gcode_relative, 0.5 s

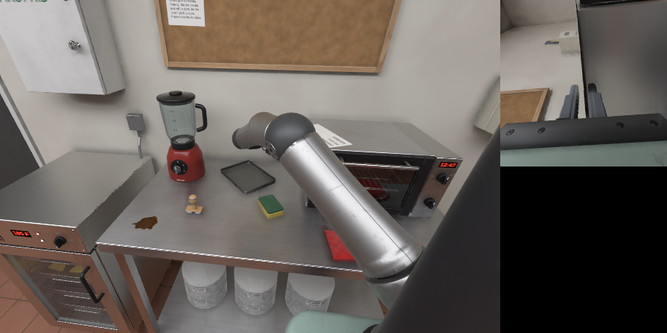R 622 167 262, 27 -96 0, 0 0 -100, 14. Base. Camera -162 269 579, 86 10 -51, 12 -99 1

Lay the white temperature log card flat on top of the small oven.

G91 G1 X-8.9 Y30.9 Z2.4 A1.6 B0.3 C0.0 S19.0
